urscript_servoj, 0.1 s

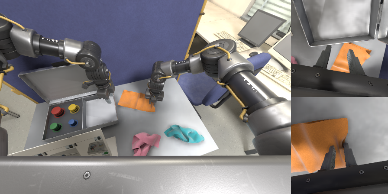R joints 85 3 -121 82 -55 -1 0, 510 -50 14, 1 6 -100, -18 -98 -6, 21. L joints 101 27 -119 112 -64 0 80, 472 205 132, 0 1 -100, 100 -5 0, 40. Torso joints 785. Base. Head 0 56. Camera 120 0 669, 56 0 -83, 0 -100 0
servoj([1.4837, 0.0600, -2.1127, 1.4353, -0.9567, -0.0135, 0.0035]) # right
rq_move(206) # right
servoj([1.7551, 0.4684, -2.0833, 1.9605, -1.1185, -0.0087, 1.3968]) # left
rq_move(162) # left
set_torso([0.785])
set_base([0.000, 0.000, 0.0000])
set_head([-0.0019, 0.9806])

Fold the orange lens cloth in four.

servoj([1.4751, 0.0622, -2.1134, 1.4314, -0.9453, -0.0181, -0.0023]) # right
rq_move(215) # right
servoj([1.7550, 0.4681, -2.0834, 1.9575, -1.1184, -0.0067, 1.3943]) # left
set_base([0.000, 0.000, -0.0002])
